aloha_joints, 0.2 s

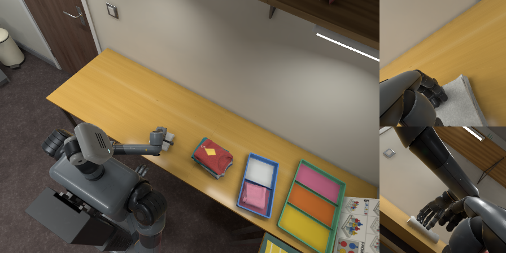R joints -34 25 -57 94 -131 -63 132, 252 -6 855, 82 7 -56, 56 4 83, 55, tips 17 11 124, 27 82 124, 6 83 125, -16 83 121. L joints 18 12 -55 96 -14 -91 80, 496 11 854, -4 0 -100, -93 -37 3, 44, tips 16 -17 124, 26 -77 125, 6 -77 124, -15 -77 121. Torso joints 739. Base. Camera -33 -331 2115, 48 16 -86, 49 -86 11
[0.312, 0.206, -0.959, 1.674, -0.240, -1.584, 1.396, 0.46, 0.016, -0.017, 0.124, 0.026, -0.077, 0.125, 0.006, -0.077, 0.124, -0.015, -0.077, 0.121, -0.594, 0.436, -0.989, 1.644, -2.290, -1.094, 2.306, 0.57, 0.017, 0.011, 0.124, 0.027, 0.082, 0.124, 0.006, 0.083, 0.125, -0.016, 0.083, 0.121, 0.739, 0.000, 0.000, 0.000]

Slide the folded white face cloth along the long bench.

[0.312, 0.204, -0.965, 1.662, -0.240, -1.580, 1.410, 0.46, 0.017, -0.017, 0.124, 0.027, -0.078, 0.125, 0.006, -0.077, 0.124, -0.015, -0.077, 0.121, -0.571, 0.395, -1.005, 1.570, -2.324, -1.143, 2.330, 0.58, 0.017, 0.011, 0.124, 0.027, 0.083, 0.124, 0.006, 0.082, 0.125, -0.016, 0.083, 0.121, 0.739, 0.000, 0.000, 0.000]
